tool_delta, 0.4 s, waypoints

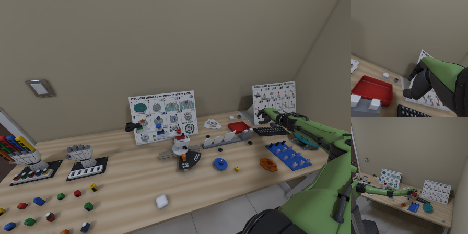R 539 442 609, -2 85 52, 4 -52 85, 16, tips 15 25 125, 15 69 126, 7 43 74, -10 40 66. Base. Head -25 35. Camera 573, 0 57 82, 100 0 0

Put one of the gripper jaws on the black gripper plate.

R560469489543519478499t500500500i500500500m500500499r500500500 B500500500
